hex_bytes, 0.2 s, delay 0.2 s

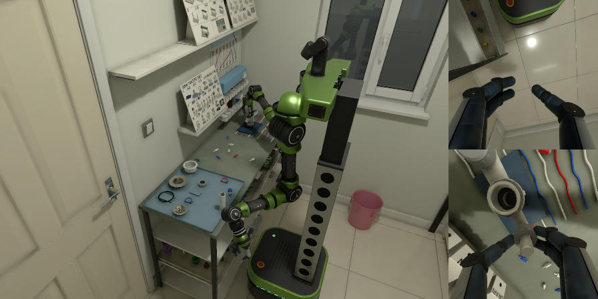R 176 1050 2042, 0 100 0, 63 0 -78, 26, tips 0 -20 144, 12 24 146, -12 22 146. L 81 1216 896, 0 100 0, 68 0 -73, 26, tips 0 22 146, 12 -21 146, -12 -21 146. Base. Camera 1980, 0 56 83, 100 0 0

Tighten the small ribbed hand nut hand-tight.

7FC8068037FD80062DC188007C580A800838807800838807800800800800800800CB0800800800800800800800800800800800800
